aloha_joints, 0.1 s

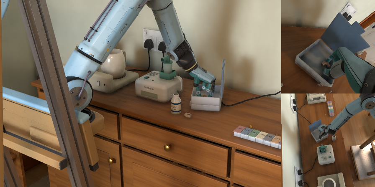R joints 26 37 19 113 -89 35 122, 799 -241 902, 0 0 -100, 56 -83 0, 13, tips 16 28 124, 15 66 125, 6 45 63, -10 43 56, -22 42 51. Torso joints 630. Camera -698 -1053 1641, 73 56 -39, 60 -80 -3
[0.445, 0.648, 0.328, 1.971, -1.558, 0.613, 2.134, 0.14, 0.016, 0.028, 0.124, 0.015, 0.066, 0.125, 0.006, 0.045, 0.063, -0.010, 0.043, 0.056, -0.022, 0.042, 0.051, 0.630]

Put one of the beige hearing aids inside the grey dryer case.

[0.444, 0.651, 0.325, 1.972, -1.567, 0.611, 2.144, 0.14, 0.016, 0.027, 0.124, 0.016, 0.066, 0.125, 0.006, 0.045, 0.063, -0.010, 0.041, 0.056, -0.022, 0.042, 0.051, 0.630]
